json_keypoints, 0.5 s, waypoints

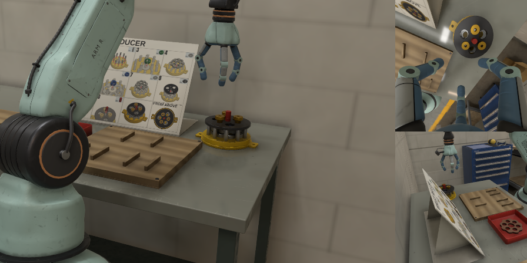R 434 -326 202, 1 0 -100, -42 -91 0, 74, tips 0 -45 147, 39 23 147, -39 22 147. Base. Camera -703 -244 409, 95 -3 -31, -1 -100 6
{"arm": {"points": [433.2, -325.8, 321.7, 453.9, -283.2, 201.8, 414.0, -368.5, 201.6], "thumb": [0.0, -45.5, 146.6], "index": [38.9, 22.6, 146.8], "middle": [-38.8, 22.4, 146.8]}, "base": [0.0, 0.0, 0.000]}

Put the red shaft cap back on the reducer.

{"arm": {"points": [428.2, -321.5, 329.7, 448.5, -279.2, 209.6, 407.4, -364.4, 209.9], "thumb": [0.0, -45.4, 146.6], "index": [39.0, 22.9, 146.6], "middle": [-38.9, 23.0, 146.5]}, "base": [0.4, -0.4, 0.000]}
